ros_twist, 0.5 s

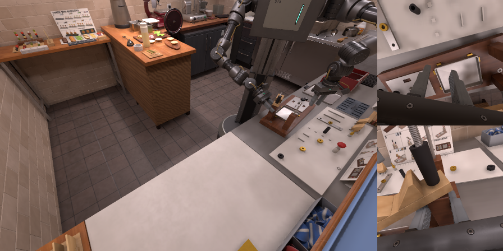R 548 100 978, 42 83 -37, 89 -45 0, 32. L 474 300 1029, 0 0 -100, 52 -85 0, 34. Base. Camera 1437 -86 1580, -65 -27 -71, -39 92 0

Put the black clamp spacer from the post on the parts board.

right_twist: {linear: {x: 0.000, y: 0.000, z: 0.000}, angular: {x: 0.00, y: 0.00, z: 0.00}}
right_gripper: {position: 0.022}
left_twist: {linear: {x: 0.083, y: -0.226, z: 0.131}, angular: {x: 0.00, y: 0.00, z: -0.64}}
left_gripper: {position: 0.034}
cmd_vel: {linear: {x: 0.000, y: 0.000}, angular: {z: 0.000}}
